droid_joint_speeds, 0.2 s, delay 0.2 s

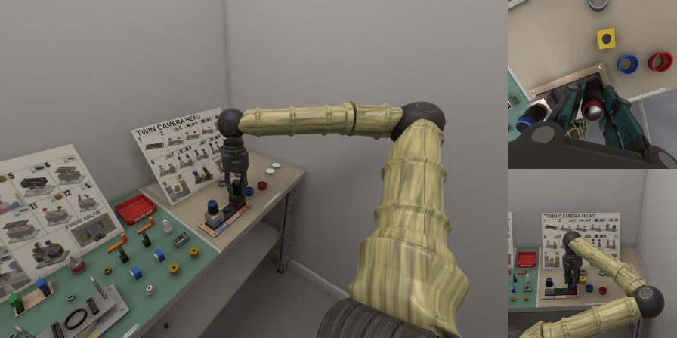R joints 147 68 43 123 -71 -87 72, 569 -378 86, -1 0 -100, -45 -89 1, 31. Torso joints 421. Base. Head -41 31. Camera 118 -60 492, 64 -57 -51, -66 -75 0

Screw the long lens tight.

[0.03, -0.01, -0.04, 0.00, 0.01, 0.02, 0.33, 0.65, 0.000, 0.000, 0.000, 0.00, 0.00, 0.00]
